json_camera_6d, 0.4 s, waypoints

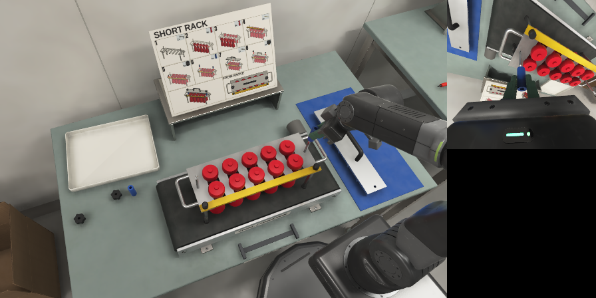R 260 -47 907, -35 23 91, -61 68 -40, 18. Base. Camera 1082, 1 -50 -87
{"arm": {"position": [0.260, -0.047, 0.907], "rotation": [0.713, 0.695, 0.096, -0.610, 0.682, -0.404], "gripper": 0.018}, "base": [0.000, 0.000, 0.000]}

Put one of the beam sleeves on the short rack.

{"arm": {"position": [0.259, -0.031, 0.938], "rotation": [0.717, 0.692, 0.084, -0.610, 0.681, -0.405], "gripper": 0.000}, "base": [0.000, 0.000, 0.000]}
